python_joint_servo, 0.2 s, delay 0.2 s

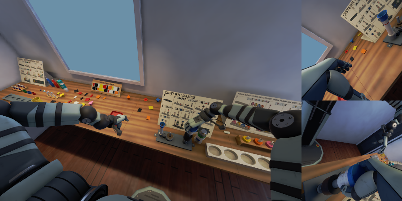R joints 114 14 13 75 -26 -57 -100, 512 -130 181, 0 1 -100, -43 90 0, 29, tips 13 19 104, 18 62 105, 3 60 104, -10 59 103. L joints 148 64 14 135 35 27 -45, 416 288 192, 0 -1 -100, -100 9 0, 81, tips 13 10 103, 18 -89 104, 3 -89 105, -11 -90 102. Torso joints 834. Base. Head 16 44. Camera 134 24 751, 69 20 -70, 28 -96 0
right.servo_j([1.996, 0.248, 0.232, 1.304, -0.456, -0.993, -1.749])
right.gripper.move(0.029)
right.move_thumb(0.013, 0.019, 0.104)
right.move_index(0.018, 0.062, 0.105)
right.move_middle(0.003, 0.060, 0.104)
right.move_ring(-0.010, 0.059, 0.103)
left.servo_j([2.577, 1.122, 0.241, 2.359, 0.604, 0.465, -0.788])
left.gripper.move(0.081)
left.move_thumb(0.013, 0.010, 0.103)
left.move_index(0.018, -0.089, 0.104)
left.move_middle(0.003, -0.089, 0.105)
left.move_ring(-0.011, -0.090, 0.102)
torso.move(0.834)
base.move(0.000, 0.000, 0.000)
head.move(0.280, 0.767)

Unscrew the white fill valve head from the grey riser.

right.servo_j([1.964, 0.209, 0.226, 1.230, -0.489, -1.093, -1.806])
right.gripper.move(0.033)
right.move_thumb(0.013, 0.017, 0.103)
right.move_index(0.018, 0.064, 0.105)
right.move_middle(0.003, 0.063, 0.104)
right.move_ring(-0.010, 0.061, 0.103)
